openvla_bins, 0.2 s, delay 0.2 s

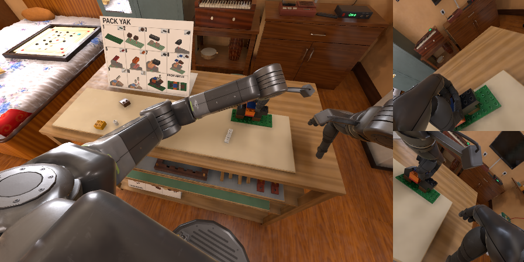R 358 19 494, 4 59 81, 24 -79 57, 96, tips 15 -12 123, 21 106 124, 4 106 125, -13 107 122, -28 104 102. L 228 -87 624, 4 58 81, -24 80 -56, 0, tips 17 -42 105, 19 -52 107, 7 -45 63, -10 -43 56, -22 -42 51. Base. Head 28 50. Camera 533, -4 -59 -81

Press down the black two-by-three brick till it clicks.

128 128 128 128 128 128 255 128 128 128 128 128 128 128 128 128 128 128 128 128 128 128 127 121 120 128 128 128 0 128 128 128 128 128 128 128 128 128 128 128 128 128 128 128 128 128 128 128 128
